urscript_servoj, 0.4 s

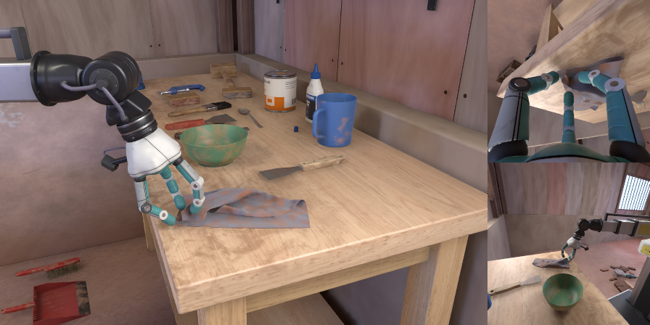R joints 23 76 75 2 -71 -48, 673 -254 29, 32 -10 -94, 87 42 25, 35, tips 0 -26 146, 22 13 147, -22 13 146. Torso joints 661. Camera 575 -876 378, 30 87 -39, 94 -34 -3
servoj([0.4000, 0.076, 0.075, 0.0380, -1.2320, -0.8308])
rq_move(191)
set_thumb([0.000, -0.026, 0.146])
set_index([0.022, 0.013, 0.147])
set_middle([-0.022, 0.013, 0.146])
set_torso([0.661])

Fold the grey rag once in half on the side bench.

servoj([0.3953, 0.042, 0.042, 0.0294, -0.9614, -0.8239])
set_index([0.023, 0.013, 0.147])
set_middle([-0.023, 0.013, 0.146])
